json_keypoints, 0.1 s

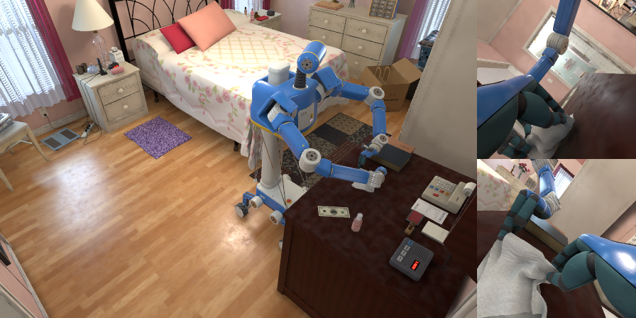R 629 4 881, -11 36 -93, 1 93 36, 1, tips 16 40 123, 21 56 125, 5 55 124. L 517 14 880, 13 -64 -76, 4 77 -64, 0, tips 13 -39 125, 17 -52 126, 6 -45 62. Base. Camera 1011 -1387 2121, -55 51 -66, 69 72 -2
{"right": {"points": [641.6, -38.8, 992.0, 628.6, -5.2, 877.1, 628.8, 13.9, 884.5], "thumb": [16.0, 40.0, 122.9], "index": [21.3, 55.9, 124.9], "middle": [4.6, 55.0, 124.5]}, "left": {"points": [501.8, 90.6, 970.4, 517.6, 21.4, 873.1, 516.9, 6.0, 886.0], "thumb": [13.5, -39.4, 125.2], "index": [16.7, -51.7, 125.7], "middle": [6.5, -45.3, 62.5]}, "base": [0.0, 0.0, 0.000]}

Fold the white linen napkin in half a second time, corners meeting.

{"right": {"points": [641.4, -40.8, 989.2, 628.5, -3.5, 875.5, 628.9, 14.9, 883.2], "thumb": [16.3, 51.0, 118.9], "index": [20.5, 46.6, 121.2], "middle": [3.9, 52.6, 123.0]}, "left": {"points": [502.2, 91.8, 969.9, 517.9, 22.6, 872.7, 517.2, 7.2, 885.6], "thumb": [16.1, -58.5, 118.1], "index": [20.1, -33.5, 117.9], "middle": [6.4, -44.7, 63.0]}}
